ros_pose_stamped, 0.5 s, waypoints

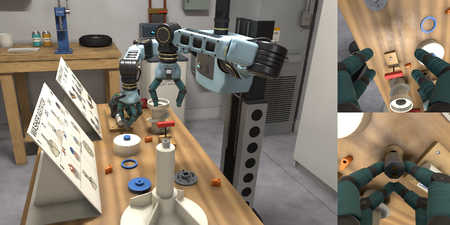R 460 60 70, 0 0 -100, 59 -80 0, 21, tips 19 -18 130, 19 19 131, -19 5 130, -19 -5 130. L 370 300 229, 0 -1 -100, 97 -25 0, 59, tips 19 38 131, 19 -38 131, -19 -38 131, -19 38 131. Base. Camera 636 1230 568, -26 -89 -37, -96 27 2
right_pose: {position: {x: 0.4601, y: 0.0595, z: 0.0697}, orientation: {x: -0.950, y: -0.312, z: 0.000, w: 0.002}}
right_gripper: {position: 0.0209}
right_thumb: {thumb_x: 0.0186, thumb_y: -0.0178, thumb_z: 0.1299}
right_index: {index_x: 0.0186, index_y: 0.0193, index_z: 0.1309}
right_middle: {middle_x: -0.0186, middle_y: 0.0048, middle_z: 0.1298}
right_ring: {ring_x: -0.0186, ring_y: -0.0046, ring_z: 0.1299}
left_pose: {position: {x: 0.3701, y: 0.3003, z: 0.2289}, orientation: {x: 0.792, y: 0.611, z: -0.003, w: 0.002}}
left_gripper: {position: 0.0591}
left_thumb: {thumb_x: 0.0186, thumb_y: 0.0376, thumb_z: 0.1310}
left_index: {index_x: 0.0186, index_y: -0.0378, index_z: 0.1313}
left_middle: {middle_x: -0.0186, middle_y: -0.0377, middle_z: 0.1313}
left_ring: {ring_x: -0.0186, ring_y: 0.0375, ring_z: 0.1312}
base: {forward: 0.0000, left: 0.0000, turn_left: 0.000}

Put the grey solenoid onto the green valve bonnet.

right_pose: {position: {x: 0.4663, y: 0.0434, z: 0.1164}, orientation: {x: -0.891, y: -0.454, z: 0.001, w: 0.001}}
right_gripper: {position: 0.0062}
right_thumb: {thumb_x: 0.0186, thumb_y: 0.0070, thumb_z: 0.1181}
right_index: {index_x: 0.0186, index_y: -0.0207, index_z: 0.1059}
right_middle: {middle_x: -0.0186, middle_y: -0.0280, middle_z: 0.1038}
right_ring: {ring_x: -0.0186, ring_y: 0.0285, ring_z: 0.1036}
left_gripper: {position: 0.0596}
left_thumb: {thumb_x: 0.0185, thumb_y: 0.0375, thumb_z: 0.1310}
left_index: {index_x: 0.0186, index_y: -0.0375, index_z: 0.1313}
left_middle: {middle_x: -0.0186, middle_y: -0.0375, middle_z: 0.1313}
left_ring: {ring_x: -0.0186, ring_y: 0.0373, ring_z: 0.1312}
base: {forward: 0.0000, left: 0.0001, turn_left: 0.000}
